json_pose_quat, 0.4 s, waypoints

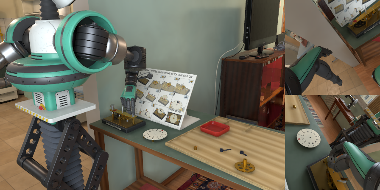R 404 26 919, 1 0 -100, -85 -53 -1, 16, tips 15 31 124, 24 62 125, 7 61 125, -10 43 56, -22 42 51. L 229 383 941, 0 0 -100, -100 0 0, 96, tips 15 12 123, 21 -106 124, 4 -106 125, -13 -107 122, -28 -104 102. Base. Camera -470 -890 1390, 69 66 -29, 68 -73 -5
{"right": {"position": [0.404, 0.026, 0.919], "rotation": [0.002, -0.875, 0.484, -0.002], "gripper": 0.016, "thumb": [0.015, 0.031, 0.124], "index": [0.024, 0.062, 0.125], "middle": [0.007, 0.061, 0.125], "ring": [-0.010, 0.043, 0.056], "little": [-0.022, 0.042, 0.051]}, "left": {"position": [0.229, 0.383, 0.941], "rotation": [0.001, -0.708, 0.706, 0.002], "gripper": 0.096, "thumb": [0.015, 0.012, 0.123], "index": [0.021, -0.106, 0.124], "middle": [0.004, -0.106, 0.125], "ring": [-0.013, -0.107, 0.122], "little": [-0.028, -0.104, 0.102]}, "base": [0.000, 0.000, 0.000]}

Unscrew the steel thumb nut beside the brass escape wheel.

{"right": {"position": [0.404, 0.024, 0.919], "rotation": [0.003, -0.910, 0.414, -0.007], "gripper": 0.001, "thumb": [0.018, 0.049, 0.119], "index": [0.022, 0.052, 0.122], "middle": [0.006, 0.056, 0.124], "ring": [-0.010, 0.042, 0.056]}, "left": {"position": [0.229, 0.381, 0.941]}}
